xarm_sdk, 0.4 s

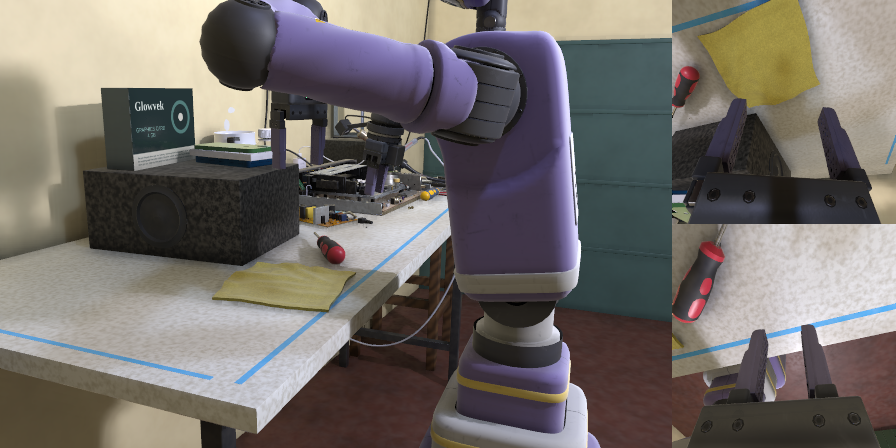R 302 -244 117, 17 -2 -98, -15 -99 0, 27. L 299 88 207, 4 -1 -100, 37 93 0, 58. Camera -61 814 298, 38 -90 -22, -92 -39 0
right.set_servo_cartesian([302.0, -243.5, 117.0, -179.8, -10.1, -8.6])
right.set_gripper_position(340)
left.set_servo_cartesian([298.7, 88.3, 207.3, 179.9, 2.5, 158.4])
left.set_gripper_position(731)

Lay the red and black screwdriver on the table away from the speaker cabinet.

right.set_servo_cartesian([301.6, -269.5, 124.0, -179.9, -6.7, 6.4])
right.set_gripper_position(415)
left.set_servo_cartesian([304.7, 36.0, 182.7, 179.6, 2.8, 149.9])
left.set_gripper_position(725)
